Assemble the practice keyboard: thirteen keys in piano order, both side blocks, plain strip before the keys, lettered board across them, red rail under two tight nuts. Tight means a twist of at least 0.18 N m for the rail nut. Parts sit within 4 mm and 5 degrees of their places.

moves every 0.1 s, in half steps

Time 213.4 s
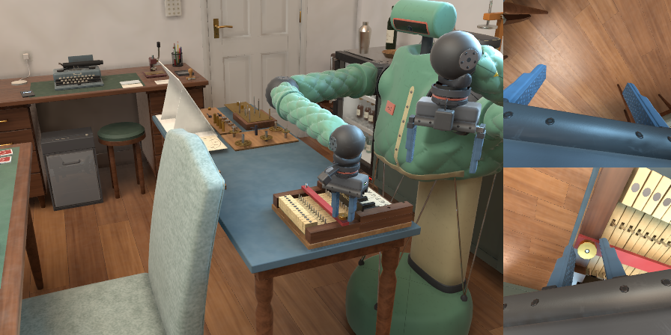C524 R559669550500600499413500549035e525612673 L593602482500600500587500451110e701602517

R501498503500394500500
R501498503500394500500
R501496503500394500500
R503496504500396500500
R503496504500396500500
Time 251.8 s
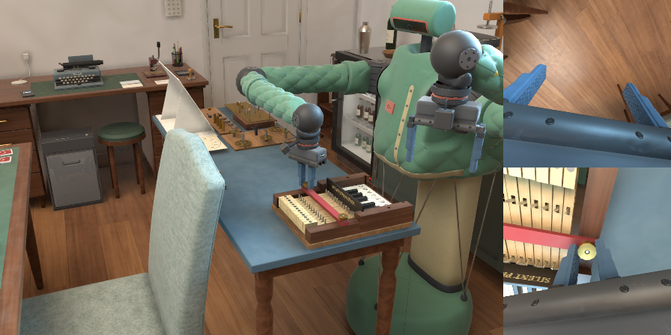C524 R539669602500600500429500571024e499614722 L593602482500600500587500451110e701602517

R504498502500606500500
R504498502500604500500
R504498502500606500500
R504498502500606500500
R504498502500604500500
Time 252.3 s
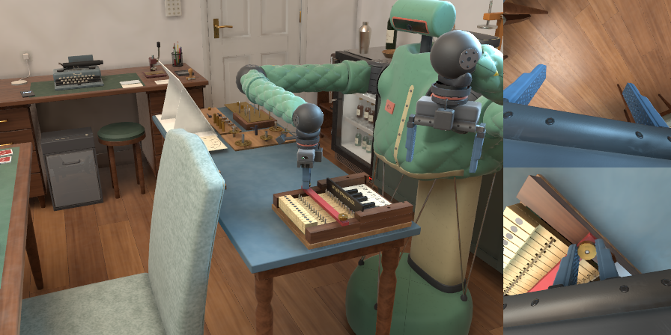C524 R539669602500600500520500598024e499612722 L593602482500600500587500451110e701602517

R504498502500592500514
R504498502500532500511
R504498502500464500500
R504498502498420499500
R501496503498402499500
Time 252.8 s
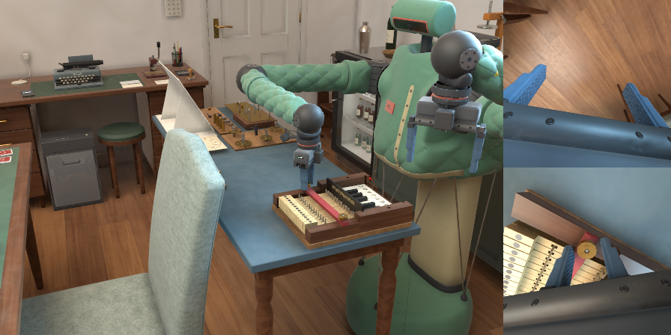C524 R539669602500600501545499590038e499612722 L593602482500600500587500451110e701602517

R500496504500396500500
R501498503500394500500
R502498501500396500500
R501496503500394500500
R501496503498396499500
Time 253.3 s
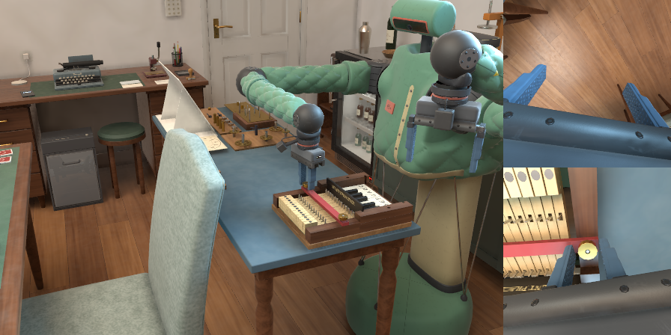C524 R539669602500600501441499581035e499614722 L593602482500600500587500451110e701602517

R501496503498396499500
R501498503500396500500
R501498503500394500500
R501498503500392500500
R501496503500394500500
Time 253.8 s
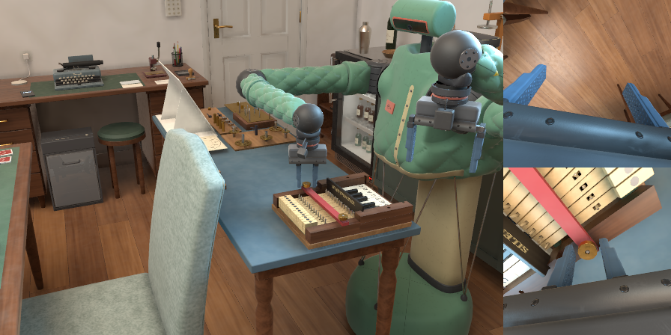C524 R539669602500600501400500505035e498616722 L593602482500600500587500451110e701602517

R501496503498396499500
R501498503498396499500
R501498503500396500500
R504496502500392500500
R504496502500392500500
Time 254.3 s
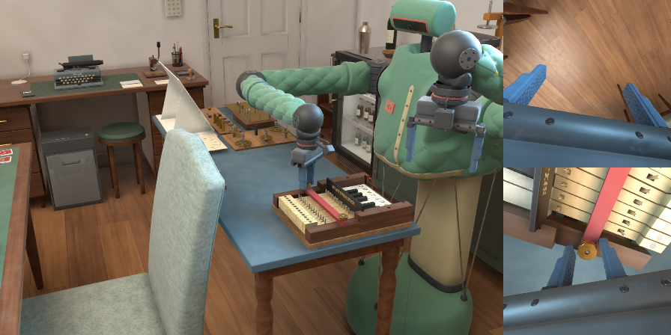C524 R539669602500600500450500413035e498618722 L593602482500600500587500451110e701602517

R501496503500394500500
R501496503500394500500
R501498503500394500500
R501498503500396500500
R501496503500394500500
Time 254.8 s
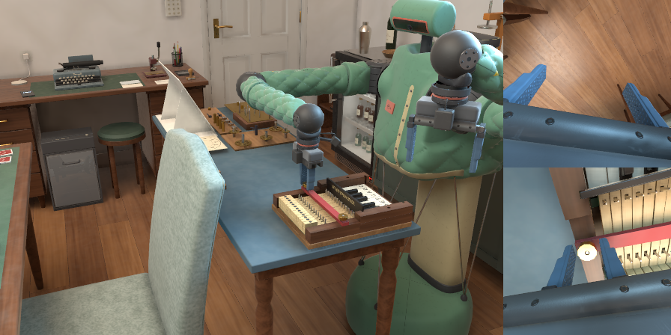C524 R539669602500600500546500411035e498619722 L593602482500600500587500451110e701602517

R501496503500392500500
R501498503500396500500
R501498503500396500500
R501496503500402500465
R502496501500436500500
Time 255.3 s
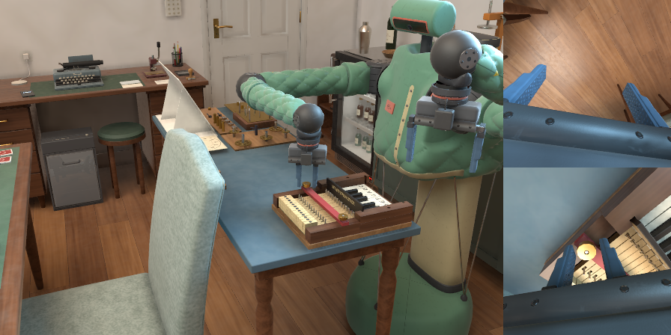C524 R539669602500600500598500481035e498619722 L593602482500600500587500451110e701602517

R502498501500472500500
R501498503
hold
R501496503500500500500
hold
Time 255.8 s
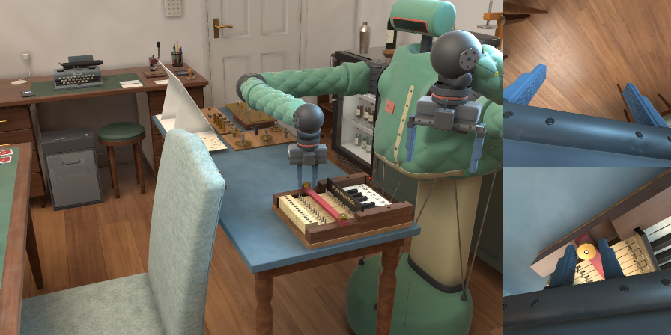C524 R539669602500600500600500502032e498620722 L593602482500600500587500451110e701602517

hold
hold
R503496504498544499500
R503496504498588499500
R503496504500602500500
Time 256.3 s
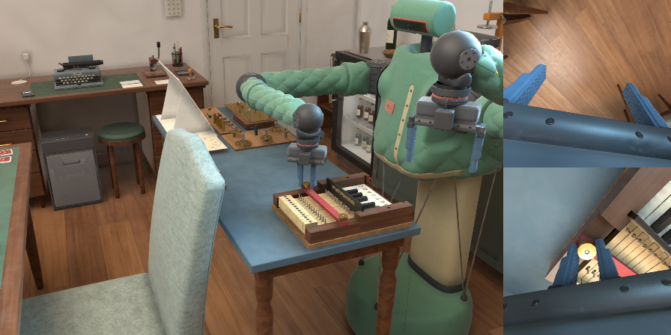C524 R539669602500600500592500461025e498620722 L593602482500600500587500451110e701602517

R503496504501602498500
R503496504501604498500
R503496504500604500500
R503496504500606500500
R503496504500606500500e504500488
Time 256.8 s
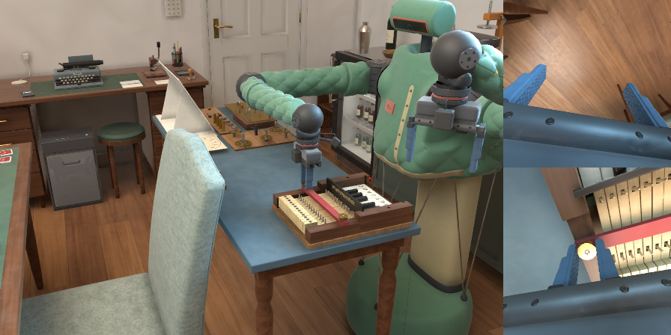C524 R539669602500600500519500402025e498619722 L593602482500600500587500451110e701602517

R503496504500604500500
R503496504500604500500
R503496504500604500500
R503496504500604500500
R503496504500606500500e504498488
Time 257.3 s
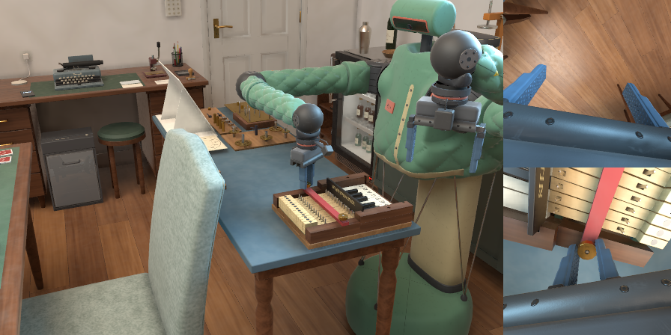C524 R539669602500600500429500429025e498618722 L593602482500600500587500451110e702602517

R504496502500606500500
R504496502500604500500
R504496502500604500500
R504496502500606500500
R504496502500604500500e505496491
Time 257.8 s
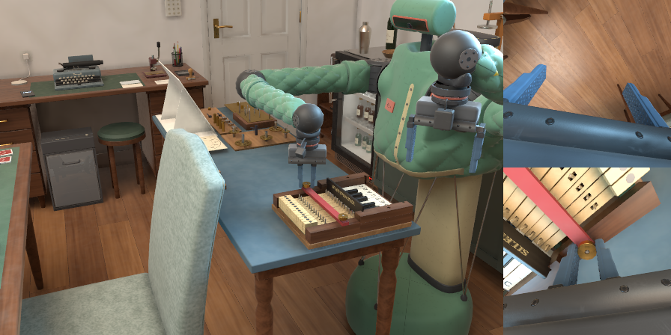C524 R539669602500600500402500520025e498617722 L593602482500600500587500451110e702601517

R504496502500604500500
R504496502500604500500
R504496502500604500500
R504496502500606500500
R504496502500606500500
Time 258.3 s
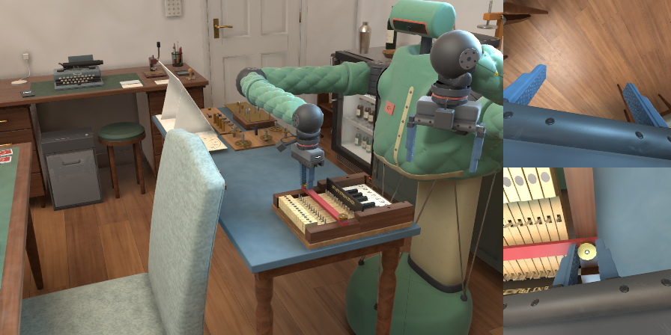C524 R539669602500600500463500593025e499615722 L593602482500600500587500451110e701603517

R504496502500604500500
R504496502500604500500
R504496502500604500500
R504496502500604500500
R504496502500592500515
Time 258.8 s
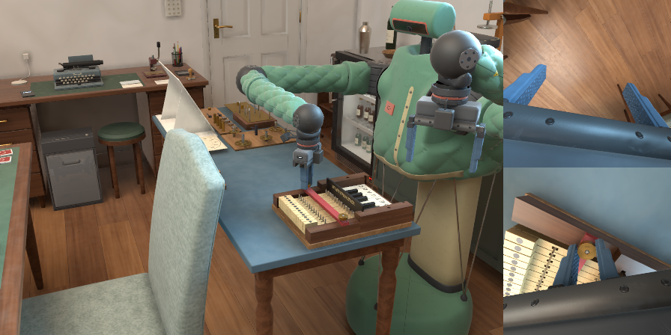C524 R539669602500600500555500584025e499612722 L593602482500600500587500451110e701603517

R504496502498530499510
R504496502498466499500
R501498503500422500500
R500498504500402500500
R500498504500394500500
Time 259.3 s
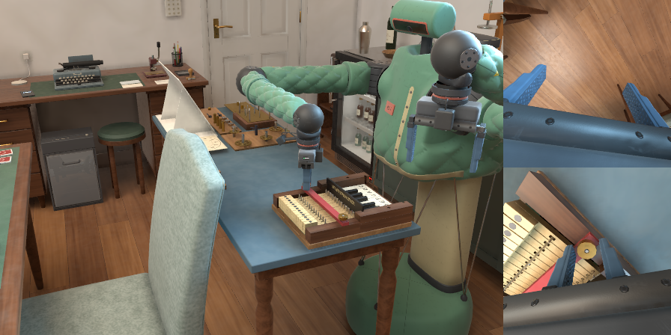C524 R539669602500600500507500600035e499614722 L593602482500600500587500451110e701603517

R501496503500396500500
R502496501500396500500
R502496501500394500500
R501498503498394499500
R501498503498396499500
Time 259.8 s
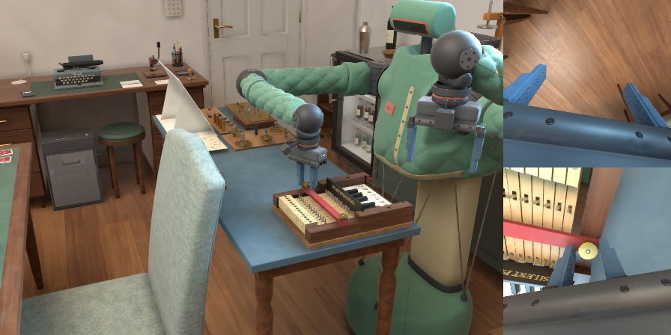C524 R539669602501600500427500568035e498616722 L593602482500600500587500451110e701603517

R501496503499396502500
R501496503499394502500
R501496503500392500500e502508492
R501498503500396500500
R501498503498394499500
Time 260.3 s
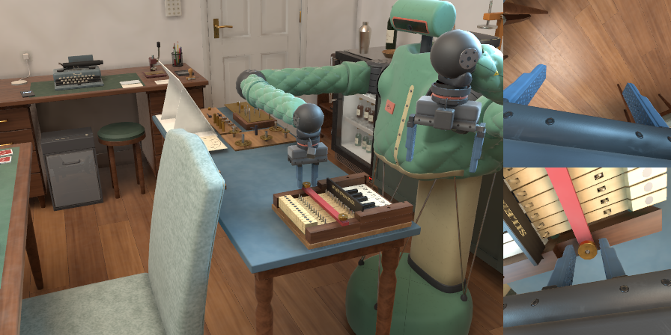C524 R539669602500600500406500466035e498617722 L593602482500600500587500451110e701602517

R503498504498394499500
R501496503500396500500
R501496503500394500500
R502496501500394500500
R501496503500394500500
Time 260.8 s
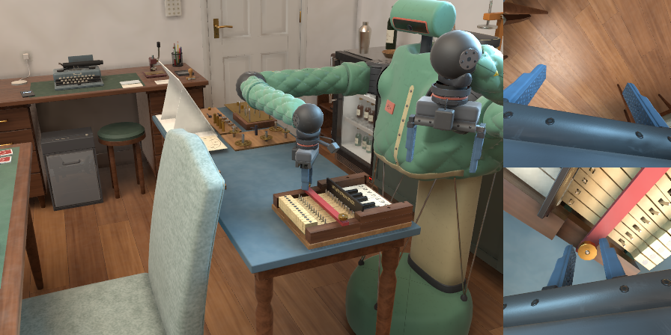C524 R539669602500600500478500402035e498619722 L593602482500600500587500451110e701602517

R501498503500394500500
R501498503498394499500
R501496503498394499500
R501496503499396502500
R502498501499396502500
